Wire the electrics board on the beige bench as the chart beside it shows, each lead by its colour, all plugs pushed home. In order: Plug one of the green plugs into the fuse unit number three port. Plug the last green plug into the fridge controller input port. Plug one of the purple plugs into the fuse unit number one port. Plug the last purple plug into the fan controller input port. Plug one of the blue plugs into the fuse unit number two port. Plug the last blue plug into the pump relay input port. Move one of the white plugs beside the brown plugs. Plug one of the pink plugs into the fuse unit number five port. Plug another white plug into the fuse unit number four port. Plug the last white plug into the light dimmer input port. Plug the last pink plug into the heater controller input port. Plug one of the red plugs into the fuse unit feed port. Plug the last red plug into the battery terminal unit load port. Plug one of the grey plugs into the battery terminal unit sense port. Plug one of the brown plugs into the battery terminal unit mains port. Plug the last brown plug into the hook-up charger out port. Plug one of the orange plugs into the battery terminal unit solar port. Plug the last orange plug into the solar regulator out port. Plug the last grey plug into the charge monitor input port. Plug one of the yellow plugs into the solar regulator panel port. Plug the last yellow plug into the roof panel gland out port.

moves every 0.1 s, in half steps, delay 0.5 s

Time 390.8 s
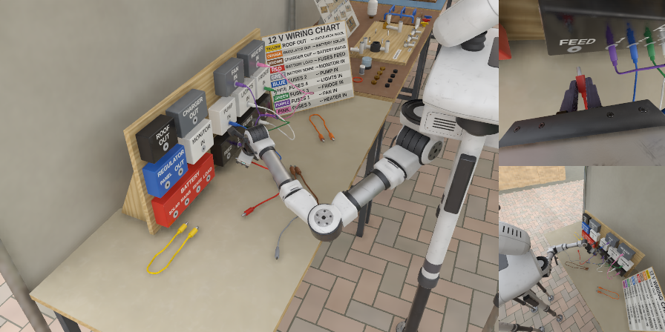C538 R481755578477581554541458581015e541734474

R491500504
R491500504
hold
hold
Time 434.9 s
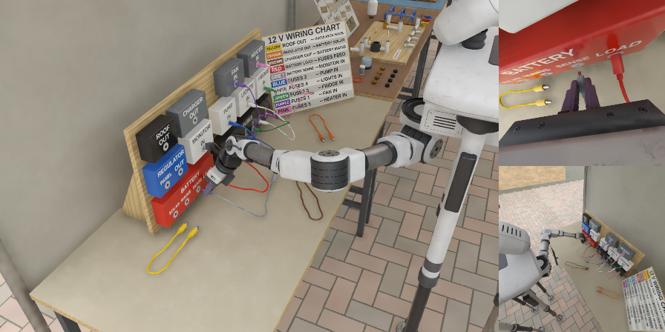C538 R451755534449586508544518588012e539680465

R496498501499500498500
R496498501
hold
R498500501
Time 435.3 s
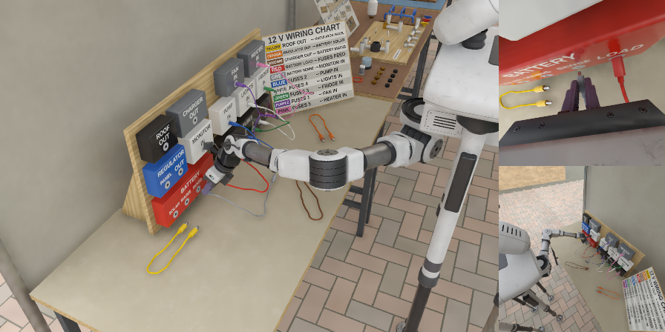C538 R449755534450586508544518588012e539680466

R498500501
R498500501
R498500501
R497500502
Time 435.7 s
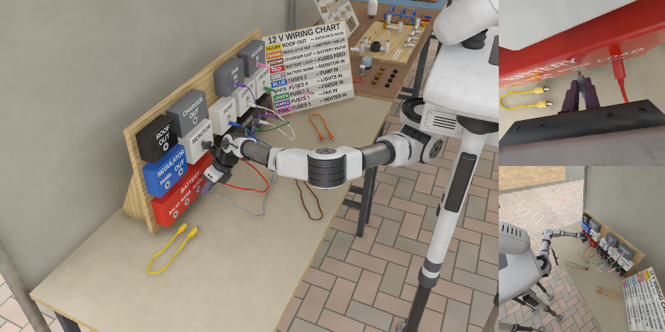C538 R449754535451587507544518588012e538680467

hold
hold
R498500501
R496500501
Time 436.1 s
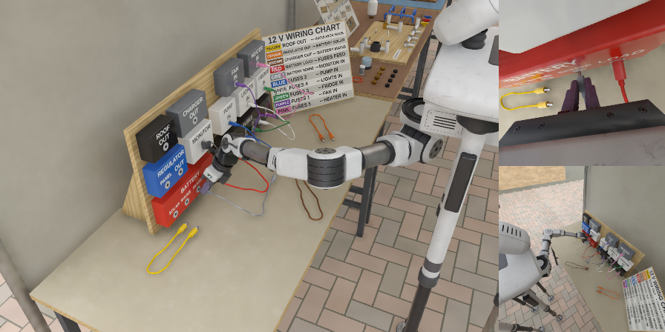C538 R448754535451587507544518588012e538680468

hold
R497500502
R500500500
hold
hold
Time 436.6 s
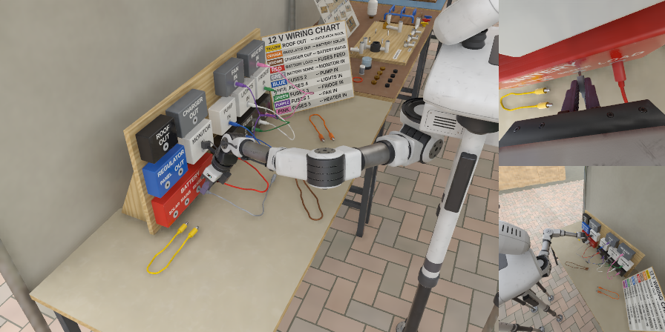C538 R448754535451587507544518588012e537680468

hold
hold
hold
R498500501
R494500502
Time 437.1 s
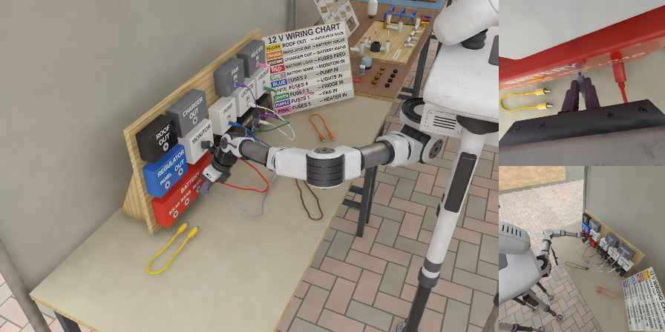C538 R448754535451587507544518588012e537680468

R489500506
R488500507
hold
R491500504
R491500504
R489500506
hold
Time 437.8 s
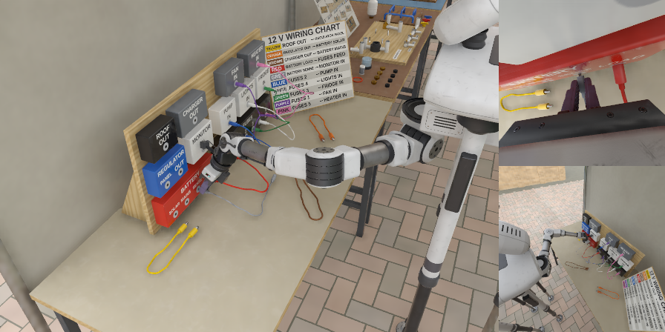C538 R447754536451587507544518588012e536681469

R489500506
hold
R491500504
R489500506
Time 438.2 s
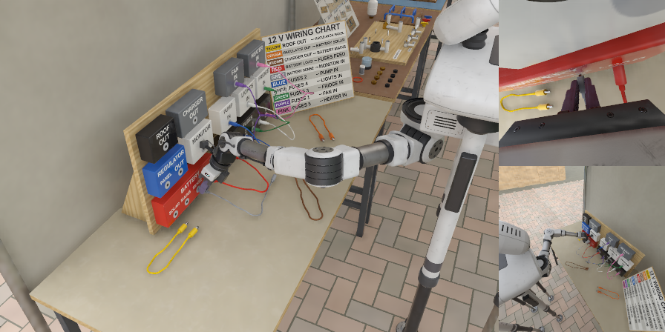C538 R447754536452587507544518588012e536681470

hold
R489500506
hold
R489500506
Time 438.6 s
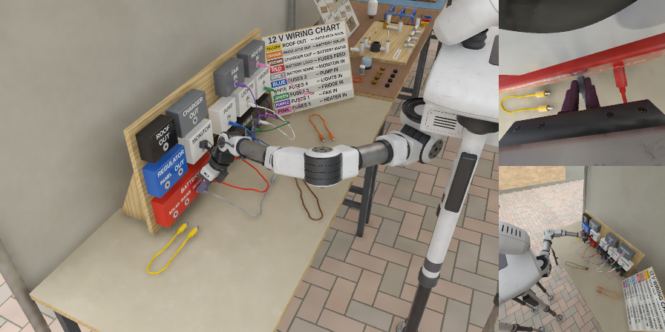C538 R446754536451587507544518588012e536681470

R488500507
hold
hold
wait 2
R491500504
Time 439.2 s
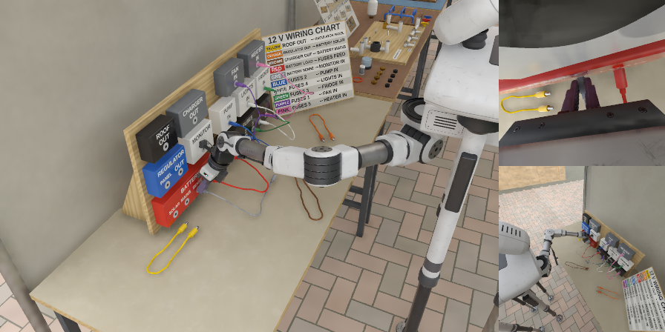C538 R446754536452587506544518588012e536681471

R494500502
R500500500
R503500498
R506500498
R508500497
R506500498
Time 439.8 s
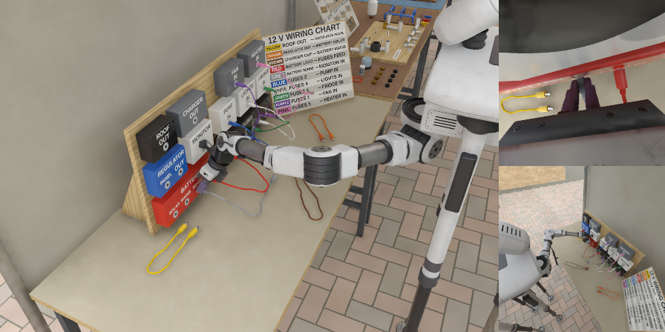C538 R445754537452587506544518588012e535681471

R504500499
hold
hold
R502500499
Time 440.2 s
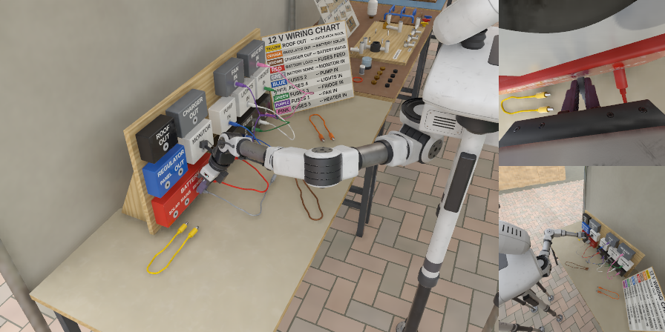C538 R445754536450586507544518588012e536681470

hold
R503500498
hold
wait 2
R500500500500500500500
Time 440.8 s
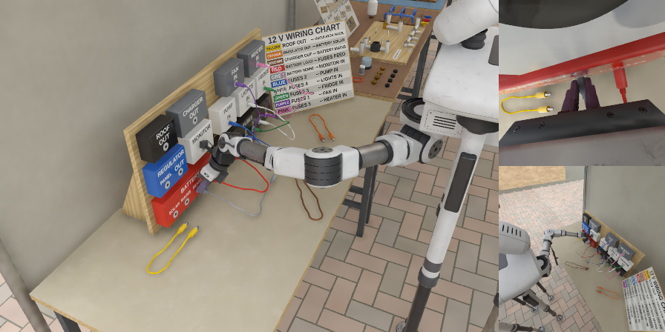C538 R446754536450586507544518588012e536681470

hold
hold
hold
R500500500500500500516
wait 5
R506494498
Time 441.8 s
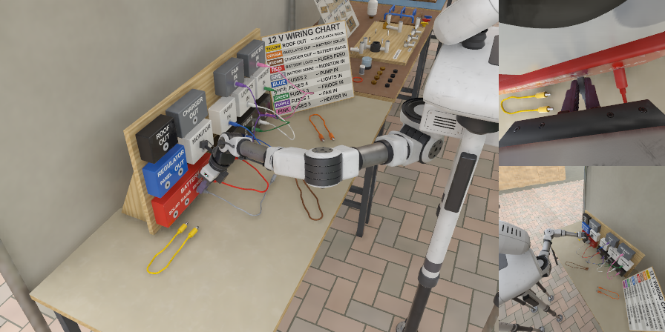C538 R446754536450586507544518588012e536681470

R518482494499500498500
R534468492500500497500
R553454490
R567448490503500498493
R574448489503500498500
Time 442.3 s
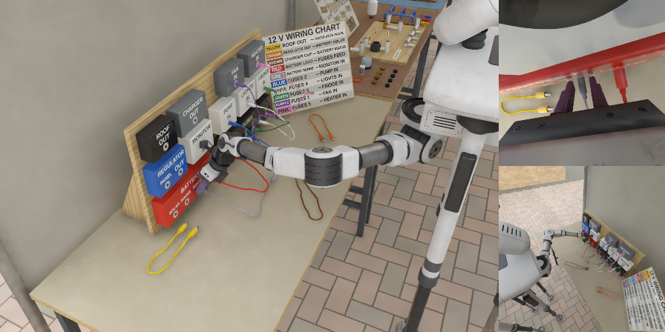C538 R446754536450586507544518588028e536681469

R578456491505502496500
R582470503505508496500
R583486518505514494500
R578504534505524494500
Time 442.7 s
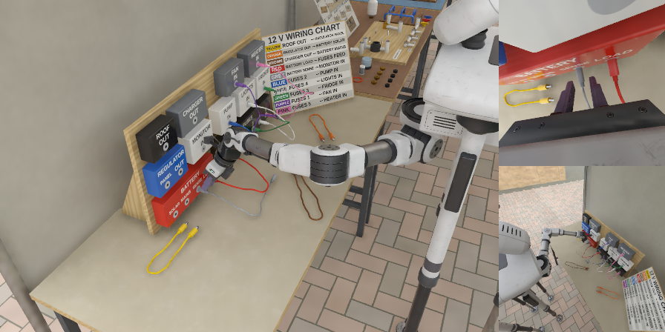C538 R453748535451587508545517588028e540676465

R574518545506532495500
R573522550506534495500
R574522549508532494500
R577520550507532492500
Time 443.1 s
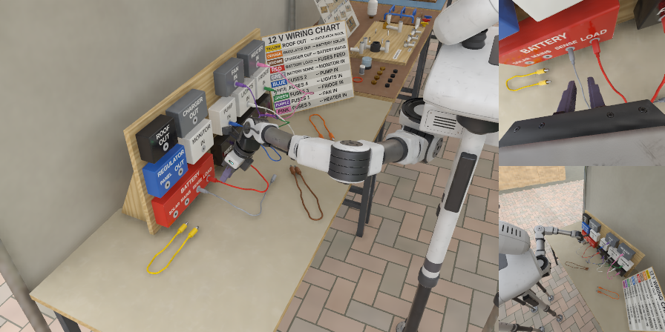C538 R469739533453587511547514587021e551667457

R577520550505534494500
R574522549505534494500
R566522545505530494500
R552516536504524495500
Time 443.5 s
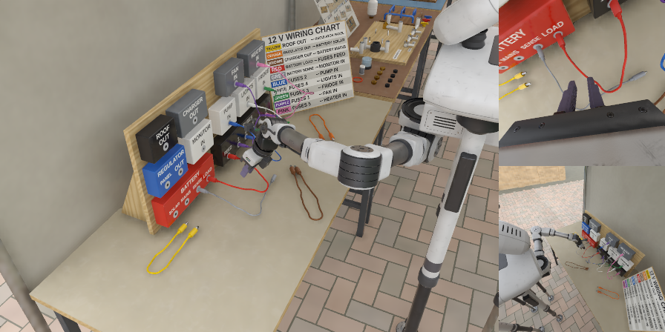C538 R486741542460588524564509576021e555669452

R536508525502516496500
R518504511
R504500502500502500500
hold
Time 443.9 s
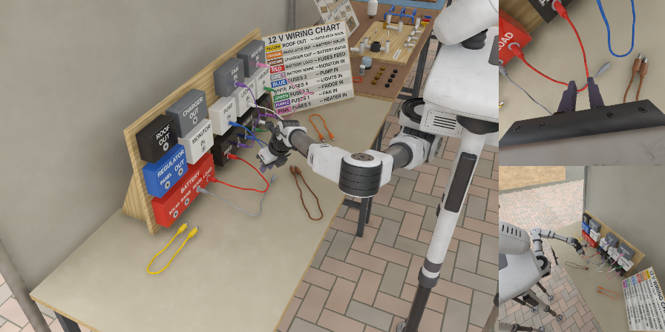C538 R502746552471589536581503558021e555673450

hold
R512506506498504497491
R524512512495508496500
R530514513492510496500
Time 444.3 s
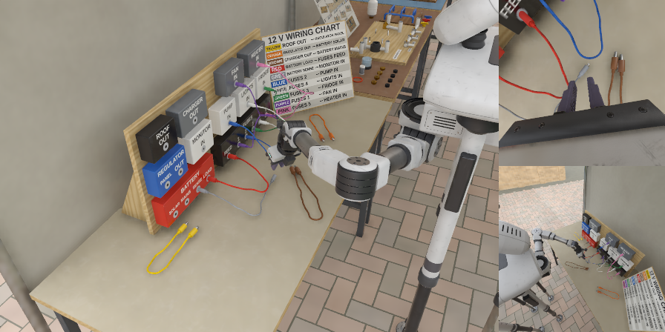C538 R511748558478589541588499548021e553676451

R528514511492510496500
R528512511492510496500
R530512513493510498500
R530512513493510498500
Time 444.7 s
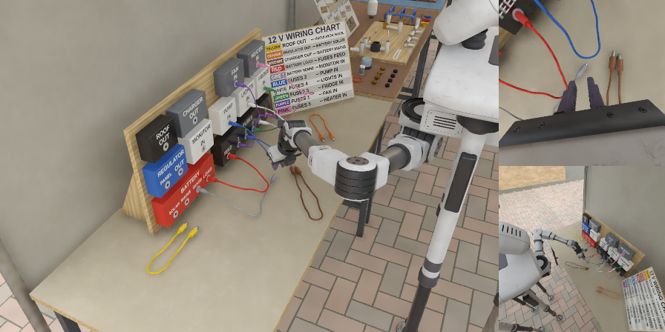C538 R512749559480589540589499545021e553676451

R528512511492510496500
R530512513490510497500
R528512511492510499500
R527516510493508498500
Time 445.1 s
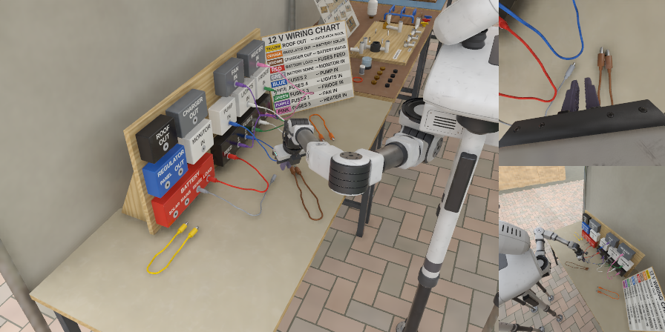C538 R519751561485592536592499539012e550675455

R523518508493508498500
R514512505
hold
hold
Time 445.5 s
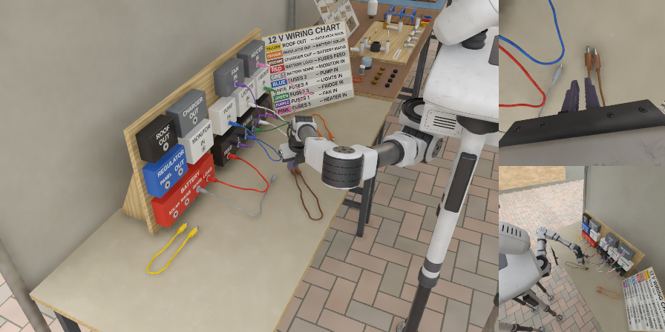C538 R526754564490595531595500531012e545673460

R510510503499504498500
R519522506496506498500
R519528506494508499500
R515528504494506499500
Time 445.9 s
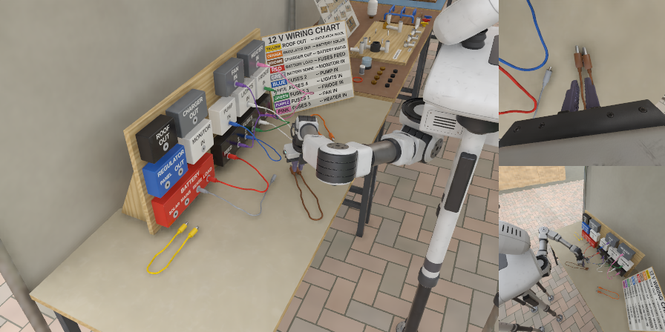C538 R529757565492596528596500528012e543673463

R508530501
R504530499
R501520502
R500506500
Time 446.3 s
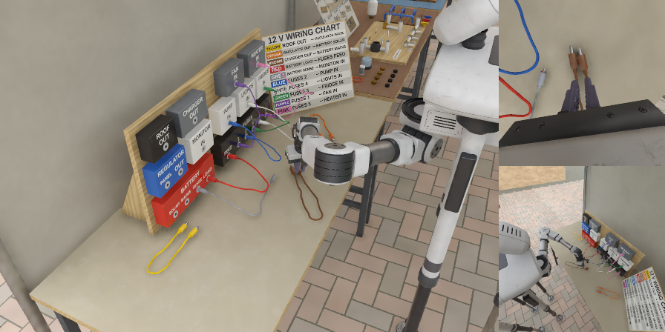C538 R531760566493596527597500525012e542674464

hold
hold
R500500500
R501502502
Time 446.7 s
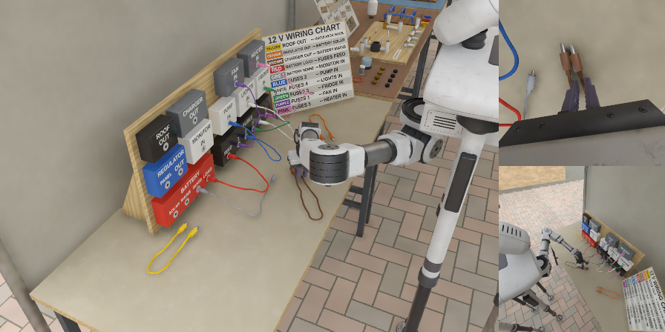C538 R533766566494597525597500523012e539677467

R501504502
R500504503
R498504501
R500504500
R500504500
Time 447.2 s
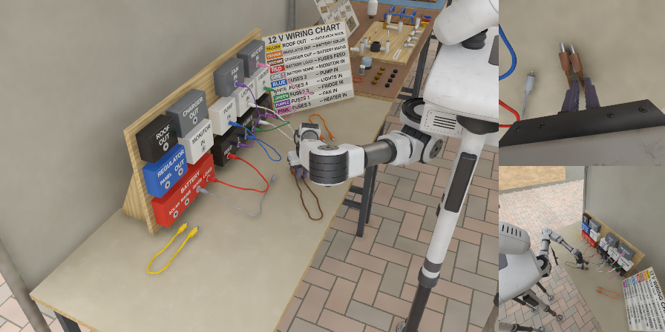C538 R533766566494597525597500523012e539677467

hold
R500502500
hold
hold
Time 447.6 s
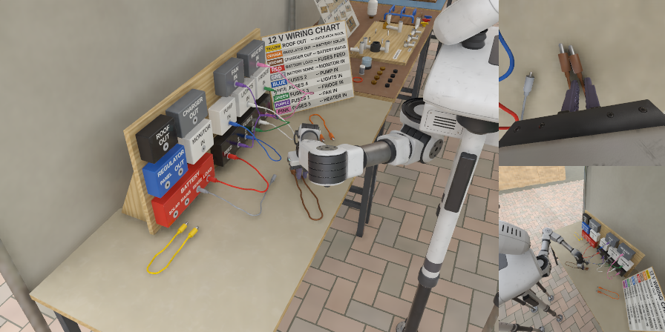C538 R533767566494597525597500523012e538678467

R500500500500500500488
hold
hold
hold
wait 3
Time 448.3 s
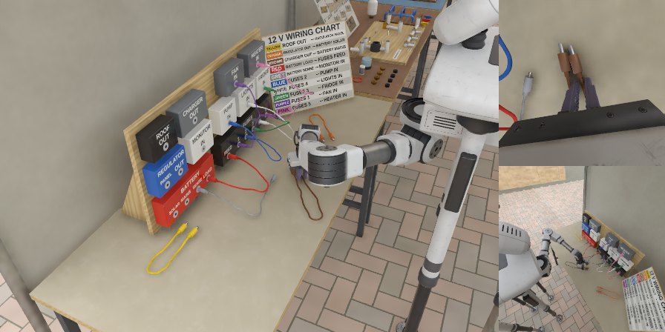C538 R533768566494597525597500523012e538678467

hold
R506498501500502500500
R511498504500504500500
R512498506500504500500
R510498507500504500500
R510498507500504500500
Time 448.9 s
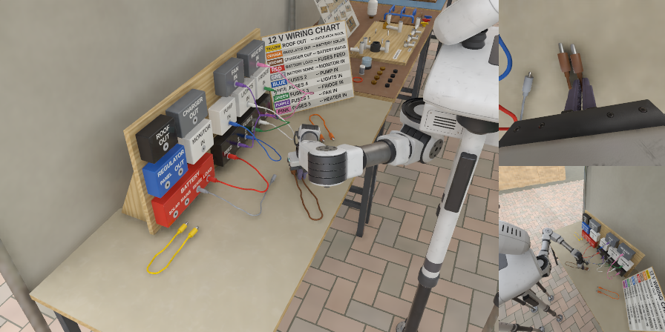C538 R533768566494597525597500523005e538678467

R512500506500504500500
R512502506
R510502507500502500500
hold
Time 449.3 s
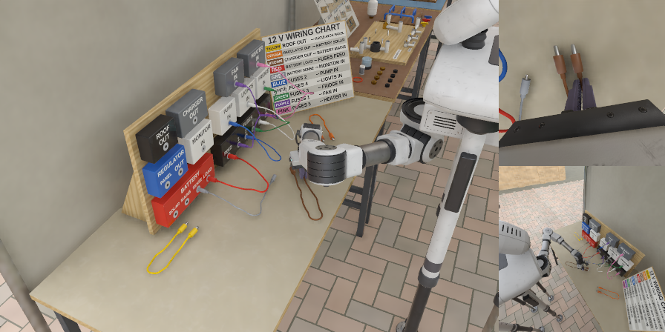C538 R535767567495597525598500520005e538678468

R503500500500502500500
hold
R500500500
R498500501500500500522
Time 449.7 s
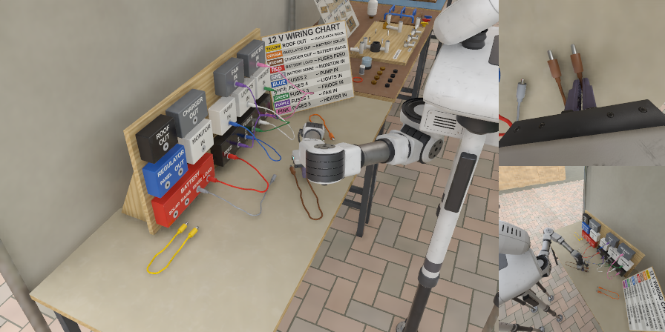C538 R538768569495597525598500518005e537678469

hold
R500500500
hold
hold
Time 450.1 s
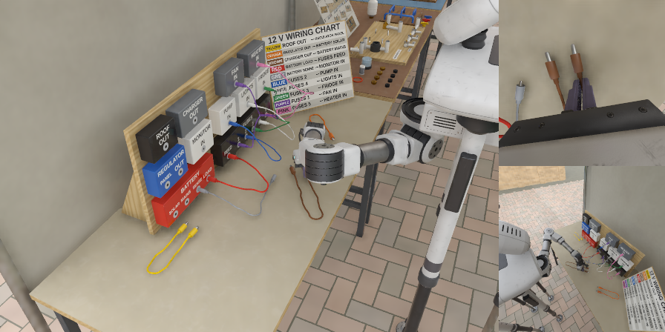C538 R538768569496597525599500517005e537678470

hold
hold
R500492497
R500482497
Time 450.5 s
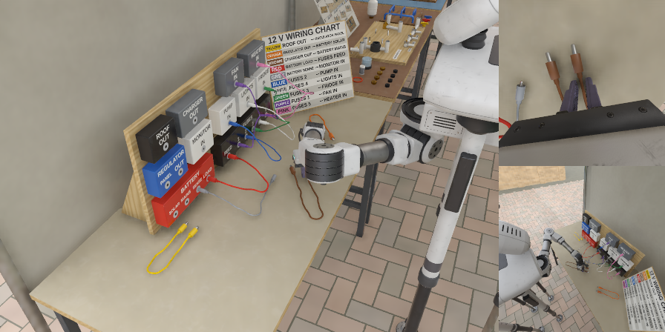C538 R538768569496597525599500517023e537678470

R499474506506498501500
R496472518511494502500
R491476532518492504500
R487482540521492504500
R491488534520492503500
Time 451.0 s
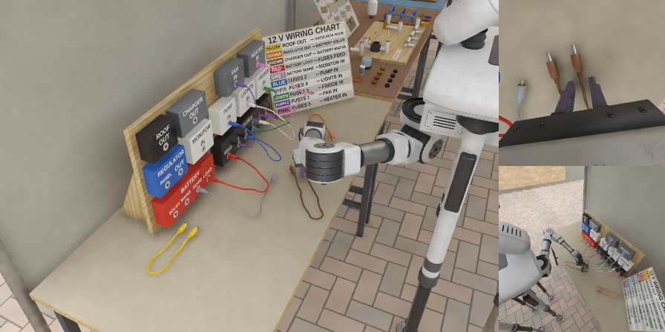C538 R538766569496597525599500517027e537678470

R494490525515494504500
R495494514
hold
hold
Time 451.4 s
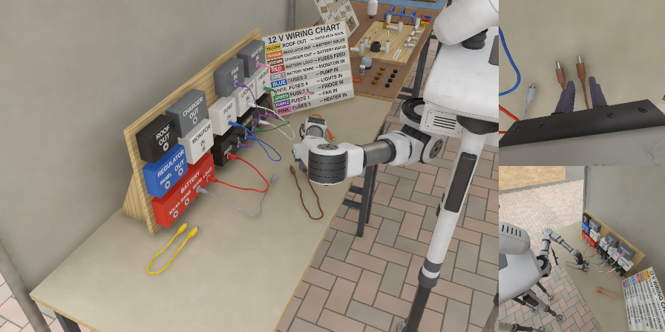C538 R537761573492594535598500521027e538677468

hold
R500502500500502500500
R501508502500504500500
R502512503500506500500
